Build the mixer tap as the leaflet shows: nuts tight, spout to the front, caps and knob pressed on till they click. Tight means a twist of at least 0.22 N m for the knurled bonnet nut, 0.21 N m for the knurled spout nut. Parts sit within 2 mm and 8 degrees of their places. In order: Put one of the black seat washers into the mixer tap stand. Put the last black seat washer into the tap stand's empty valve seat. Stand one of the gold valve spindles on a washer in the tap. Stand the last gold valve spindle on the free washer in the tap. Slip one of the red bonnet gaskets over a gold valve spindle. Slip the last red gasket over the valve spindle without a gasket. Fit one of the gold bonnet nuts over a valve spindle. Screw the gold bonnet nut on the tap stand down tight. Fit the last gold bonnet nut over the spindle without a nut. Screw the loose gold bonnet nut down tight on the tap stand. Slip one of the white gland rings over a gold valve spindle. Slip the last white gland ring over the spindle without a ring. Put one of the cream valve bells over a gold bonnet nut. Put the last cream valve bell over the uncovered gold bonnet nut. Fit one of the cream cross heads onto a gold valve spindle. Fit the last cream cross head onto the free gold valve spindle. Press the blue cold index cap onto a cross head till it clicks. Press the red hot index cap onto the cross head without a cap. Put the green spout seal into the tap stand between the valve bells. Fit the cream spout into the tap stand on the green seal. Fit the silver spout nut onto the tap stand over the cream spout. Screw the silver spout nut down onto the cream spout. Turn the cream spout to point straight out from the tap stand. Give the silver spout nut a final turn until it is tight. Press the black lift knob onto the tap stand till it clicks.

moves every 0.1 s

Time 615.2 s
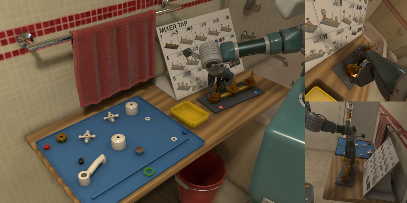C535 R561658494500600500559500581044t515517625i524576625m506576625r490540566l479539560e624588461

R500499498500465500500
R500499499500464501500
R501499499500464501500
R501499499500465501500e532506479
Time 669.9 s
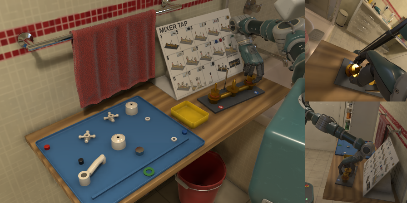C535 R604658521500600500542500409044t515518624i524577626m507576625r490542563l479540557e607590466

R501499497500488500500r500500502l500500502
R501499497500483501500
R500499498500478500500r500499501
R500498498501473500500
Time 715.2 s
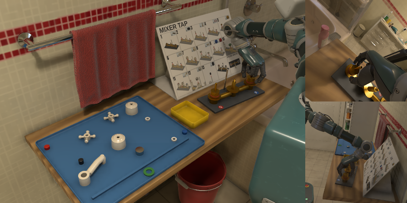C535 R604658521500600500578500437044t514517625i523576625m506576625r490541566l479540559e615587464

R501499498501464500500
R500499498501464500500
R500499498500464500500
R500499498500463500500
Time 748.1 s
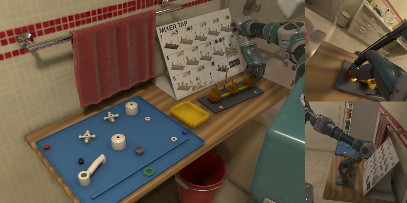C535 R606659520501600499544499410000t531553614i522557623m506560623r490543556l478541551e610592466

R495499500t488506498i498488495m500486494
Rt491504499i499488496m499487495
Rt490494504i500497499m499496498r500499502l500500501
Rt491476508i501512502m500510501r500498507l500499503
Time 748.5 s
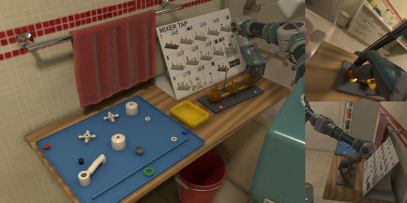C535 R606658520501600500543499410000t530553616i522557624m505560624r490542557l478541552e609593466

Rt490466509i501521501m501518501r500498508l500499505
Rt489462509i501519501m501517501r500499507l500499504
Rt486455508m500511501r500500504
Rt484453505l500500502
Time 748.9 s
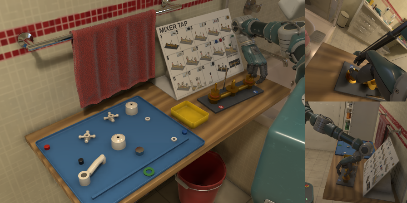C535 R607658520501600500542499409025t528537620i523577625m506578625r490540565l478540556e610592466

Rt480455501
R490503501t478455500
Rt492493499l501500501
Rt503513502l501499502
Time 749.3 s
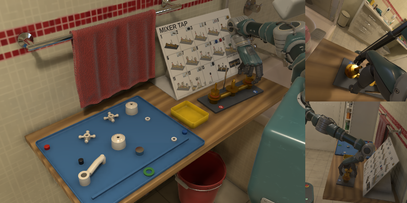C535 R603659521500600500544500410066t508497622i523578625m506579625r490540566l478540558e608593466

Rt507518503
Rt506515502
hold
hold
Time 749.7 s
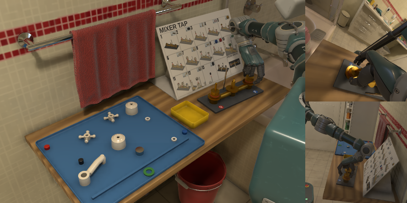C535 R604659521500600500544500410048t515515625i523578625m506579625r490540566l479539560e609592466

hold
hold
hold
hold
hold
R500499497
hold
hold
R500499497
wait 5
R500494498i500501501
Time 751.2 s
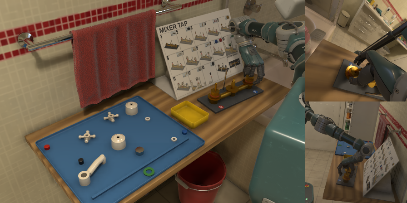C535 R604659521500600500544500410048t515515625i523578625m506579625r490540566l479539560e609592466

R499489499t500498500i500503501m500502500
R498483500501499500500i500502500e496492501
R498477500501497500500
R499471499500494500500
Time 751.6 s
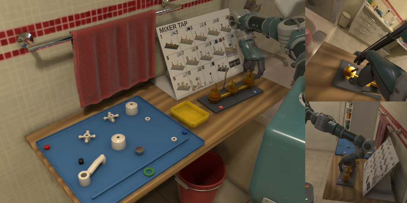C535 R603651522500600500546500411052t515513625i523580625m506580625r490540566l479539560e610589466

R500469497500491500500e500475499
R500473497500487500500e502474498
R499479497500484500500
R499485497500482500500
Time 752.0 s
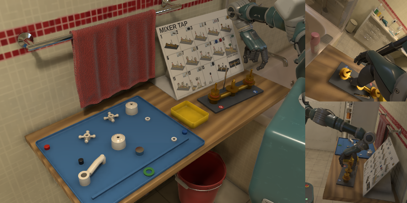C535 R603641522500600500563500422052t515513625i524580625m506580625r490540566l479539560e612580465

R499489497500481500500
R499490497500480500500
R498490496500480499500
R498491496500480499500
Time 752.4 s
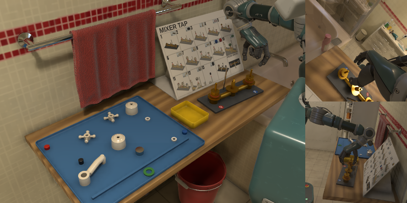C535 R602638521500600500582500442052t515513625i524580625m506580625r490540566l479539560e618578463

R498493495500481500500
R498495495500481500500
R497497496500480500500
R497498496500480500500
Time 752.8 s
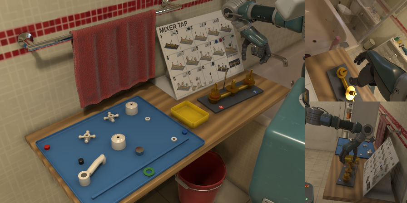C535 R601636520500600500594500467052t515513625i524580625m506580625r490540566l479539560e623579461

R497498496500480500500
R497498495500480500500
R497498495500480500500
R497498496500480500500
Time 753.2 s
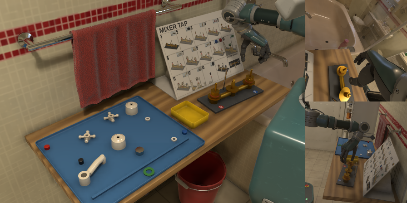C535 R600635519500600500600500495052t515513625i524580625m506580625r490540566l479539560e629581459

R497498496500480500500
R496498496501480500500
R496498495501480500500
R497497495500480500500
